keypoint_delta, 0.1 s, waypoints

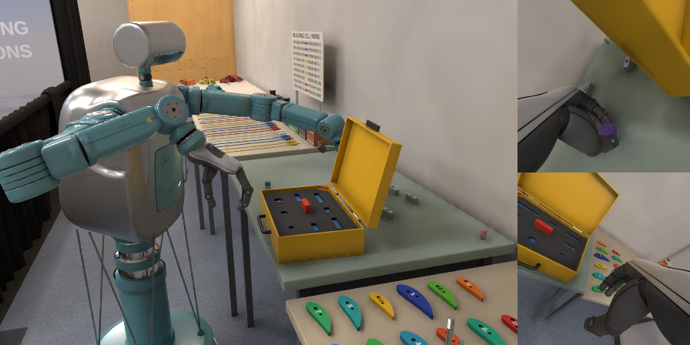R -86 366 872, 0 100 0, 98 0 -20, 50, tips 15 14 125, 21 80 125, 4 80 125. L 303 521 1304, 0 100 0, -89 0 46, 19, tips 16 -29 125, 22 -64 125, 4 -61 126. Base. Camera 1347, -1 33 95, 100 5 0

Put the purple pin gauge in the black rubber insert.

R500500501507501499498499501t500500500 L483474503513500493489500506t500490497i500505499m500505498 B500500500
